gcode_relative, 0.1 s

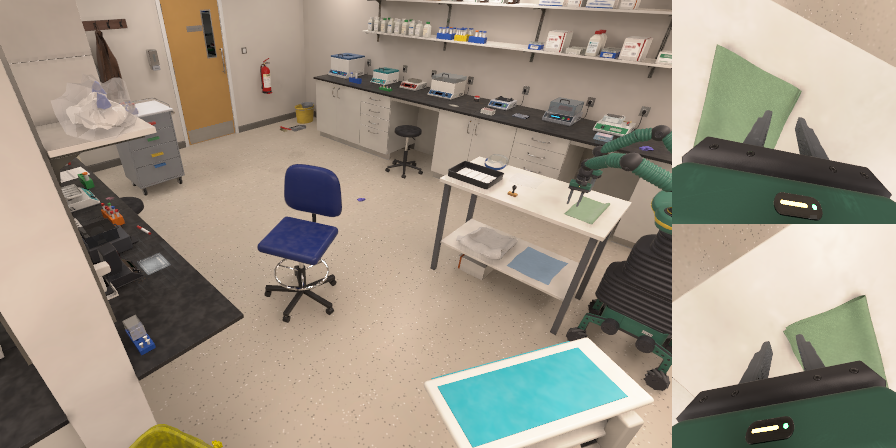R 581 -167 65, -2 0 -100, -97 23 2, 42. L 560 109 67, 2 0 -100, 98 20 2, 42. Base. Camera 2 2654 1261, 62 -57 -54, -68 -74 0

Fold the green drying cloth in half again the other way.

T1 G91 G1 X-1.5 Y-1.0 Z0.2 A0.0 B0.4 C-3.8 S42.2
T2 G91 G1 X-8.4 Y-9.5 Z0.7 A-0.2 B-0.2 C3.4 S41.8
